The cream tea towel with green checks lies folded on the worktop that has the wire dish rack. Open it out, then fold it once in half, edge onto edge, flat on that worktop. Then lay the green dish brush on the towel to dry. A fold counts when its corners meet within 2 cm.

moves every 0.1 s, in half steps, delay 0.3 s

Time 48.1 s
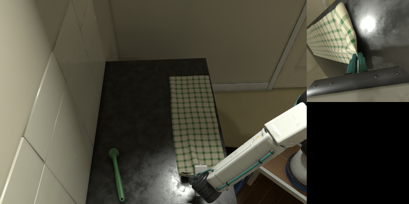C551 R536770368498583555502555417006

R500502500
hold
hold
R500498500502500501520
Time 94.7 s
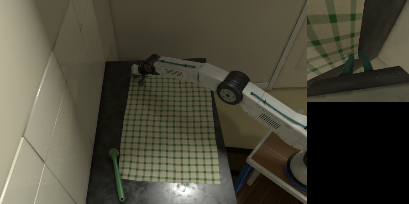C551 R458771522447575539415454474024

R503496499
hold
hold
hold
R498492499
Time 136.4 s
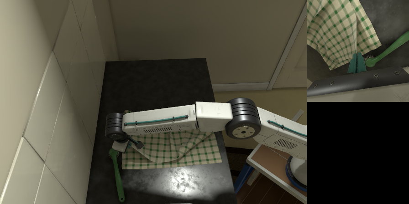C551 R462757395507597522469523408002

R489530475
R492520482502498501500
R496514488
R499506495500498500500
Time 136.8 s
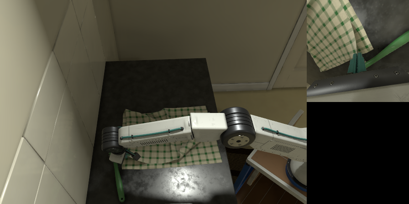C551 R459764388508597524472525407002

R501502498
hold
hold
R499500497
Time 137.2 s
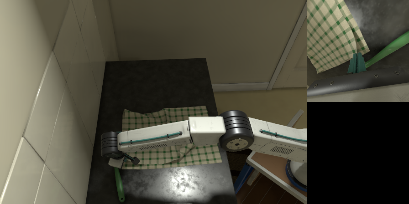C551 R458766387507597525473526407002

R499502495500498500500
R495504492500494500500
R493506491500492500500
R493510489500490500500
R494514487500488500500
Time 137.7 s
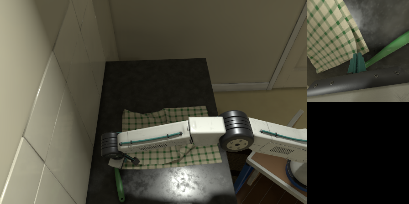C551 R458766386507597525474526407002

R494514487500488500500
R494514490500488500500
R495512492500490500500
R497510493500492500500
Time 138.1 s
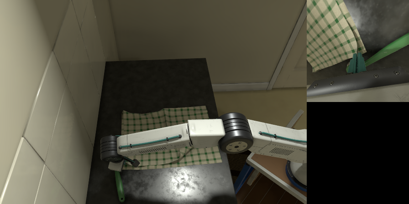C551 R456769383505597525482526405002

R499508495500494500500
R499506497500496500500
hold
hold
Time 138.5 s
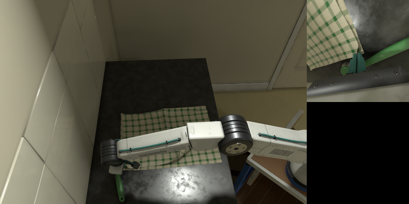C551 R456772382503597525489526404002

hold
hold
R500500500500500500514
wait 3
R501498498
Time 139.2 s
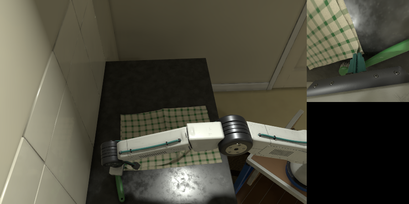C551 R455772382503597525490526404002

R501496498
R499492497
R499486497
R499486497
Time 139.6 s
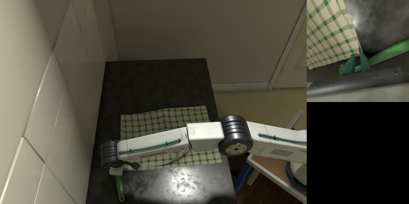C551 R456772381503597525490526404016

hold
hold
hold
R502492501
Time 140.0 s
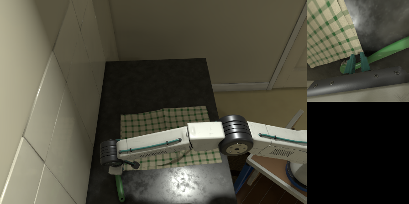C551 R455770381503597525490526404016

R503482499497498501500
R505470499
R511464497496498500500
R519464495493498500500
R528468496492498502500
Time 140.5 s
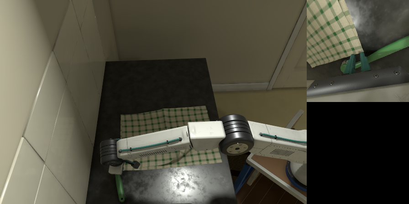C551 R456767381502597524491525404016

R536474494490498501500
R543476495491498499500
R552478498491498499500
R560480501490498501500
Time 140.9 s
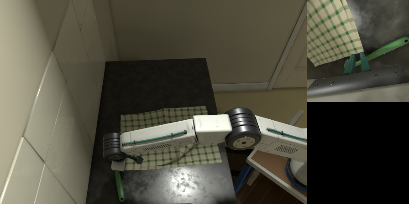C551 R462759379501598518492518402016

R560486501490498501500
R554494499493498500500
R541498501496500500500
R528498503497500498500
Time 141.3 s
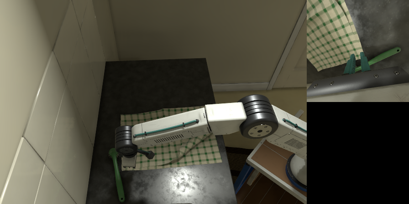C551 R472755379500599512493512401016

R515500502
hold
hold
hold
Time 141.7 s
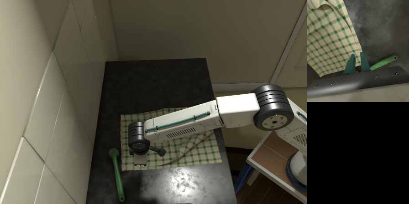C551 R481755380501600509494509401016

R506498506499498502518
R513498513499496502500
R523498521498494499500
R530500527498492499500
R540498538497490501500
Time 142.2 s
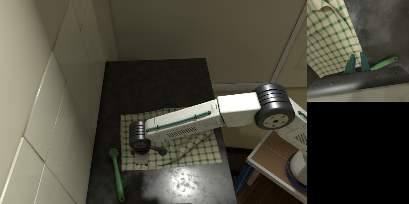C551 R482755381500600508495508400016

R547496546496488500500
R547498549496486500500
R547500546496486500500
R546500544497486498500
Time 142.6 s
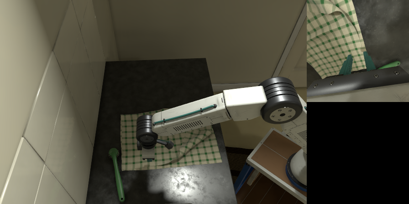C551 R489755388500600506502506400034

R545500545498488499500
R544500543497488501500
R547500542496486500500
R546502544497486498500
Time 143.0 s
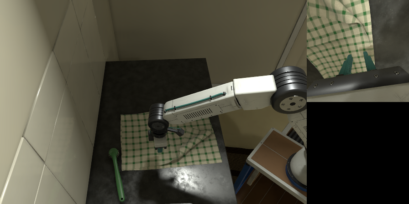C551 R500755398500600503513503401034

R544502547497488498500
R544504547498486499500
R546508548498484499500
R546514548498484499500
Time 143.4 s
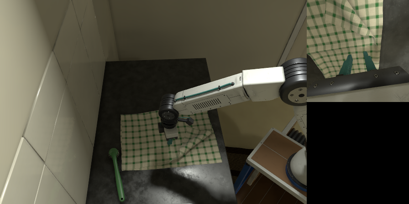C551 R510755408500600500523501403034

R547518549500482500500
R549522548500482500500
R547524546500484500500
R540528538500484500500
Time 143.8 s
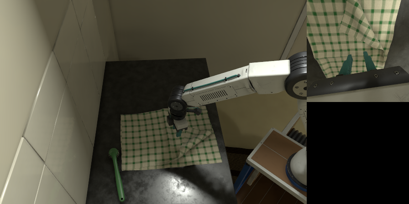C551 R520757418500600499534499406034

R534534529499484497500
R523538521499490497500
R514538515
R508532510
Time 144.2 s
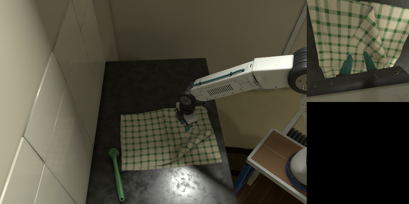C551 R529764428500600498546498411034

R503522507
hold
R501502503
hold
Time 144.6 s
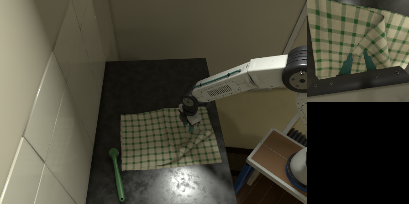C551 R532771431501600498549498413034

R500500500
hold
R503504502
R506508506
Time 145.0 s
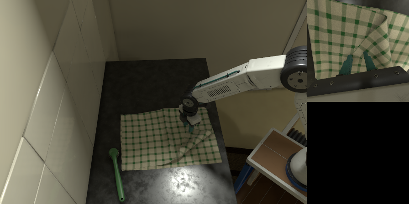C551 R532772431501600498549498413034

R508510507
R506508506
R505504503
hold
R500500500502500501500
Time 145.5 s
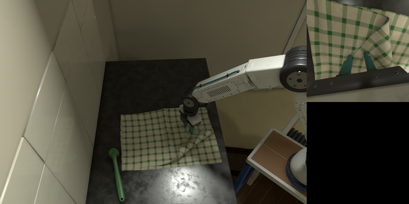C551 R533774432501600498549498413034

hold
hold
hold
R502500501
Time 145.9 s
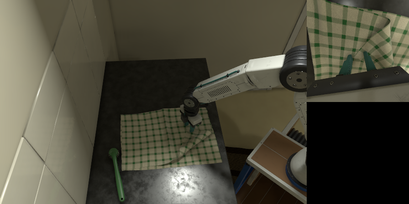C551 R534774432501600499549498413034

R502502501
hold
R500502500
hold
R503502499
hold
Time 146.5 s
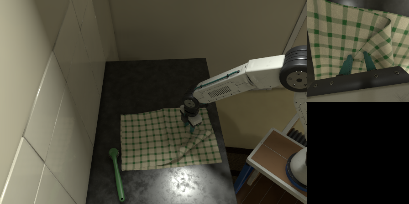C551 R534774433501600499549499413034

hold
R500502500
hold
R500500500
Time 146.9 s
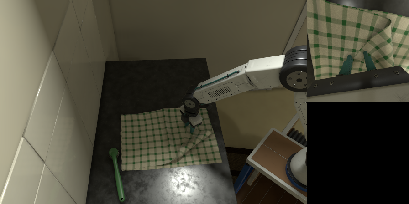C551 R534775432501600499549499413034

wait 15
R502500501498500499500
R500502500
R500502500498500499500
hold
hold
hold
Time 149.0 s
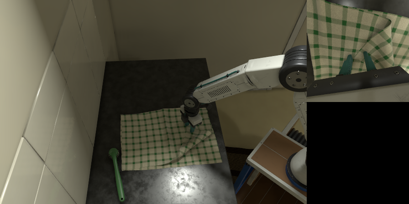C551 R534775432501600498549497413034

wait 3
R501502498500500500497
R502502497
R503502495
R503502495500500500497
R503502495
R503502495500500500497
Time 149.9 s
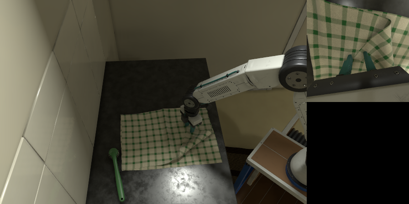C551 R535775432501600497549497413031

hold
R501502498500500500497
hold
R500502500500500500497
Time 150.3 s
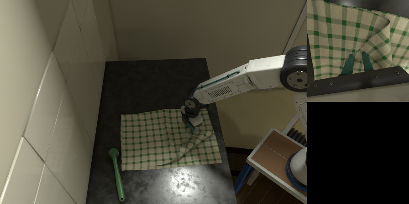C551 R535775431501600498549497413025

hold
hold
hold
R500502500500500500497
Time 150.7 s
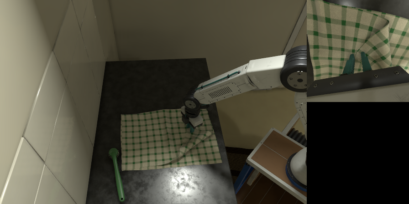C551 R535775431501600498549497413020

hold
R500502500500500500497
hold
R500502500500500500497
hold
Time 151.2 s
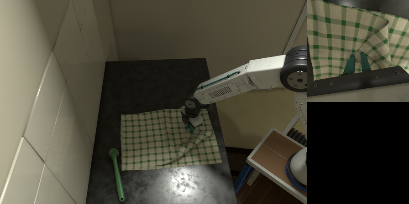C551 R535775431501600498549497413015

R500502500500500500497
hold
R499502502500500500497
hold
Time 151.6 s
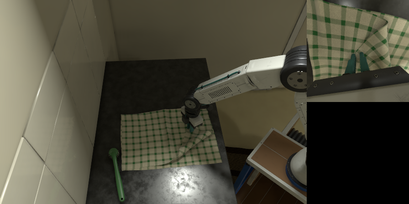C551 R535775431501600497549497413010

R500502500500500500505
hold
hold
hold
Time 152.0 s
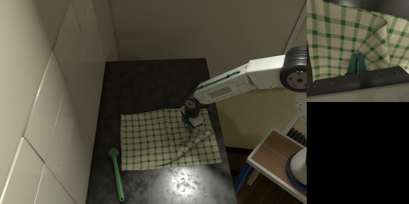C551 R535775431502600497549497413005

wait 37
R501500498
R502500497
R500500496
R500500496
